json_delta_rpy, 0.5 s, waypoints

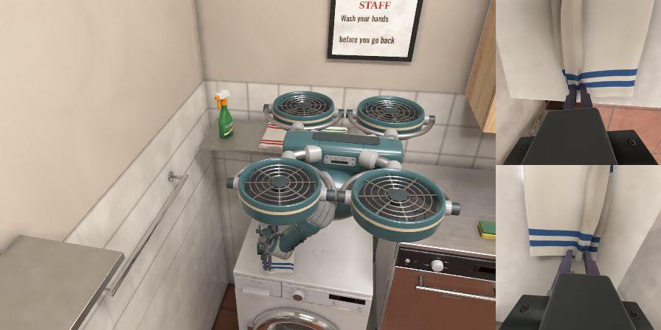R 247 -191 884, 0 1 -100, 99 15 0, 23. L 234 -7 869, 0 -1 -100, -99 -17 0, 7. Camera -40 1141 2225, 23 -79 -56, -97 -25 -5

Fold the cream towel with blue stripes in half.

{"right": {"position": {"x": -11.6, "y": -3.0, "z": 20.0}, "rotation": {"roll": -0.2, "pitch": 0.2, "yaw": 0.0}}, "left": {"position": {"x": -1.1, "y": 2.1, "z": -3.0}, "rotation": {"roll": 0.3, "pitch": 0.2, "yaw": 0.1}, "grip": 0.08}}
